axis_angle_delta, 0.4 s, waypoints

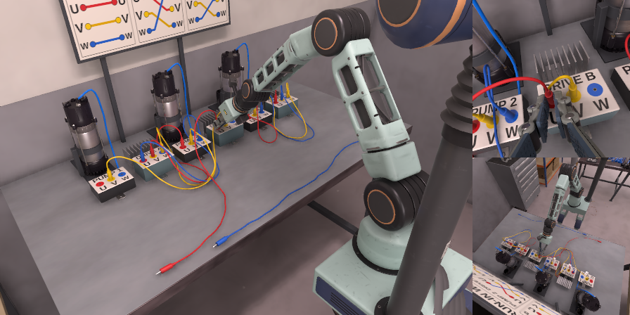R 733 -63 81, 72 -2 -69, -2 -100 1, 11. Base. Camera -204 596 715, 65 -51 -56, -63 -77 -4

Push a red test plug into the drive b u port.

position: 0.0 0.0 0.0; gripper: 2.2
base: 0.0 0.0 0.0
